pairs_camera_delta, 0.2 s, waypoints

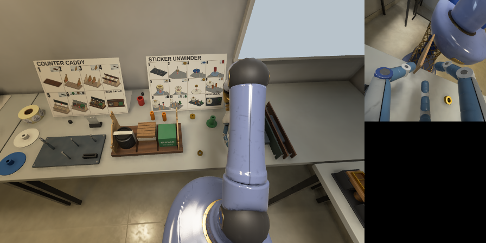R 226 101 722, 4 100 -3, -100 4 1, 45, tips 0 -30 147, 27 15 146, -27 15 147. Base. Camera 743, 0 -60 -80

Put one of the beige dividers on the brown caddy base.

position x=+2 y=+7 z=+0 rotation rx=-0.5 ry=+0.4 rz=-0.3 grip=-4 thumb thumb_x=+0 thumb_y=+3 thumb_z=+0 index index_x=-2 index_y=-1 index_z=+0 middle middle_x=+3 middle_y=-2 middle_z=+0 | base forward=+0 left=+0 turn_left=+0.0
